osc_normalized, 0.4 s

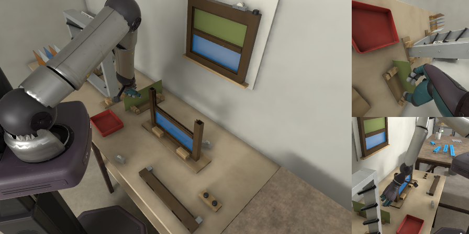R 306 513 123, 55 22 -81, -63 74 -23, 26, tips 15 26 124, 23 68 125, 6 67 125, -10 40 66, -22 39 60. Camera 315 -446 845, 15 72 -68, 98 -20 0

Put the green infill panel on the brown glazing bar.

[0.199, 0.384, 0.112, 0.179, 0.181, -0.207, 0.45, 0.000, 0.000, 0.000, 0.000, 0.000, 0.000, 0.000, 0.000, 0.000, 0.000, 0.000, 0.000, 0.000, 0.000, 0.000]
